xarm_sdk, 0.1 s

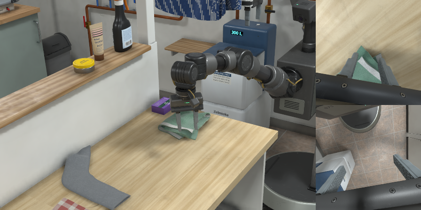R 313 51 207, 0 0 -100, 0 100 0, 110. L 184 864 50, -3 -2 -100, 78 62 -3, 47. Camera -604 2133 879, 52 -73 -44, -82 -57 -4
right.set_servo_cartesian([312.6, 50.9, 206.9, -180.0, 0.0, -179.9])
right.set_gripper_position(850)
left.set_servo_cartesian([183.7, 863.6, 50.3, -178.1, -0.1, 128.7])
left.set_gripper_position(360)

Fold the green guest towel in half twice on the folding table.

right.set_servo_cartesian([312.5, 51.0, 206.8, -180.0, 0.0, -179.9])
left.set_servo_cartesian([184.8, 869.5, 48.9, -179.0, 0.1, 119.7])
left.set_gripper_position(337)
